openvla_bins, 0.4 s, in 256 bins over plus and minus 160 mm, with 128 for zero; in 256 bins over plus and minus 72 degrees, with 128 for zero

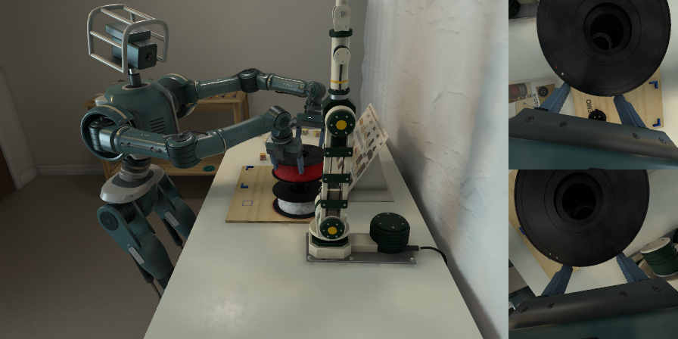R 116 -6 1311, 21 72 66, 89 14 -43, 80. L 207 -88 1469, -10 98 16, -88 -16 44, 80. Base. Camera 786, -6 -90 -44

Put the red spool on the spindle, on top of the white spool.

130 147 138 128 128 128 185 130 148 137 128 128 128 184 128 128 128
